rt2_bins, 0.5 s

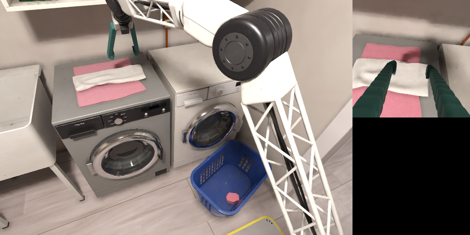R 1202 332 1015, 62 -2 -78, -2 -100 0, 110. Camera 151 467 1518, 65 -29 -70, -39 -92 3

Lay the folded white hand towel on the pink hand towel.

0 127 129 128 128 128 128 108
